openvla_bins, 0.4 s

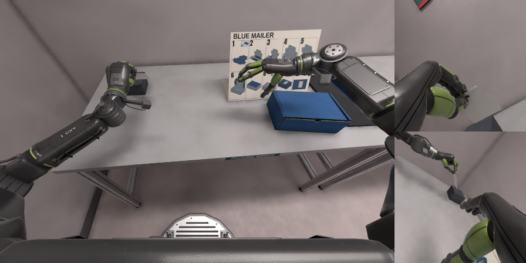R 206 -167 537, -49 44 76, -84 -47 -27, 96, tips 15 -10 123, 21 103 125, 4 104 125, -12 105 122, -28 103 103. L -252 -228 565, -4 -41 91, 2 91 41, 0, tips 15 -41 124, 24 -51 125, 6 -51 125, -10 -43 56, -22 -42 50. Base. Head 0 52. Camera 1316, 0 -61 -79

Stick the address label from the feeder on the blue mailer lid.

128 128 128 128 128 128 254 128 128 128 128 128 128 128 128 128 128 128 128 128 128 128 166 141 119 128 129 130 0 128 128 128 128 128 128 128 128 128 128 128 128 128 128 128 128 128 128 128 128
